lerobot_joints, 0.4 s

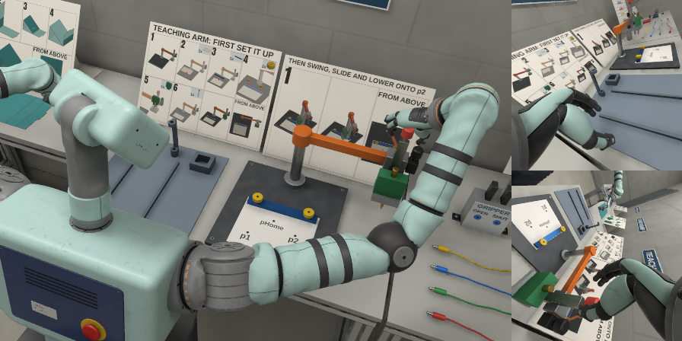R joints 67 75 8 67 147 -139 -24, 539 -476 1130, 46 -8 -88, 18 98 0, 48, tips 13 9 104, 18 70 105, 3 70 105. L joints 67 99 -56 111 149 -58 1, 466 277 947, -26 -33 -91, -78 62 0, 44, tips 13 -11 104, 18 -68 106, 3 -68 105. Torso joints 166. Base. Camera -301 -385 1753, 69 20 -70, 33 -94 6
{"right_j1.pos": 67.5, "right_j2.pos": 74.8, "right_j3.pos": 8.3, "right_j4.pos": 67.1, "right_j5.pos": 146.6, "right_j6.pos": -138.8, "right_j7.pos": -24.4, "right_grip.pos": 59, "right_thumb_x.pos": 12.9, "right_thumb_y.pos": 9.3, "right_thumb_z.pos": 104.4, "right_index_x.pos": 17.6, "right_index_y.pos": 69.8, "right_index_z.pos": 105.2, "right_middle_x.pos": 3.3, "right_middle_y.pos": 69.7, "right_middle_z.pos": 105.2, "left_j1.pos": 66.8, "left_j2.pos": 99.2, "left_j3.pos": -56.0, "left_j4.pos": 110.5, "left_j5.pos": 149.0, "left_j6.pos": -58.3, "left_j7.pos": 0.6, "left_grip.pos": 55, "left_thumb_x.pos": 12.8, "left_thumb_y.pos": -11.0, "left_thumb_z.pos": 104.3, "left_index_x.pos": 18.1, "left_index_y.pos": -67.9, "left_index_z.pos": 105.5, "left_middle_x.pos": 3.0, "left_middle_y.pos": -68.0, "left_middle_z.pos": 104.8, "t1.pos": 166.2, "forward.pos": 0.0, "left.pos": 0.0, "turn_left.pos": 0.0}

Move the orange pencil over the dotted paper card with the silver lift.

{"right_j1.pos": 74.3, "right_j2.pos": 70.0, "right_j3.pos": 5.9, "right_j4.pos": 58.4, "right_j5.pos": 138.9, "right_j6.pos": -139.6, "right_j7.pos": -29.9, "right_grip.pos": 60, "right_thumb_x.pos": 13.0, "right_thumb_y.pos": 9.4, "right_thumb_z.pos": 104.4, "right_index_x.pos": 17.6, "right_index_y.pos": 70.2, "right_index_z.pos": 105.0, "right_middle_x.pos": 3.4, "right_middle_y.pos": 69.5, "right_middle_z.pos": 105.1, "left_j1.pos": 66.8, "left_j2.pos": 99.3, "left_j3.pos": -56.0, "left_j4.pos": 110.6, "left_j5.pos": 149.0, "left_j6.pos": -58.2, "left_j7.pos": 0.5, "left_grip.pos": 55, "left_thumb_x.pos": 13.0, "left_thumb_y.pos": -10.6, "left_thumb_z.pos": 104.5, "left_index_x.pos": 18.1, "left_index_y.pos": -68.4, "left_index_z.pos": 105.6, "left_middle_x.pos": 3.1, "left_middle_y.pos": -68.9, "left_middle_z.pos": 105.0, "t1.pos": 166.2, "forward.pos": 0.0, "left.pos": 0.1, "turn_left.pos": 0.0}
